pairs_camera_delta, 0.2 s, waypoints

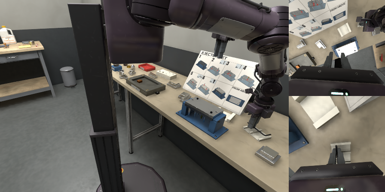R 516 142 722, -1 87 50, 97 -12 23, 5. L 354 -198 721, -1 87 49, 13 49 -86, 26. Base. Camera 510, 1 -87 -49

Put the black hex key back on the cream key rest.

R: position x=+0 y=+0 z=+0 rotation rx=+0.1 ry=+0.4 rz=+0.2 grip=-5 | L: position x=+0 y=+0 z=+0 rotation rx=+0.0 ry=+0.8 rz=+0.2 | base forward=+0 left=+0 turn_left=+0.0
